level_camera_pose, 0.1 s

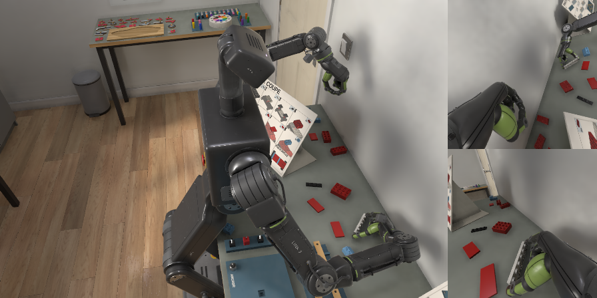R 436 1039 702, -54 73 41, 60 0 80, 62, tips 15 -6 124, 15 99 125, 7 43 66, -10 40 59, -21 40 54. L 378 737 1087, 0 100 -1, -84 1 54, 0, tips 17 -42 106, 19 -51 108, 7 -45 63, -10 -42 57, -21 -42 52. Base. Camera 1061, -3 68 74, 100 5 0
R609760426446573541560500580062t500500500i500500500m500500500r500500500l500500500 L595684522500600499416501554000t500500500i500500500m500500500r500500500l500500500 B500500500

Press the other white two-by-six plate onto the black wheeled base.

R609757426451579537560499580047t501520503i501481502m500500497r500501498l500500499 Lt504480485i504519485
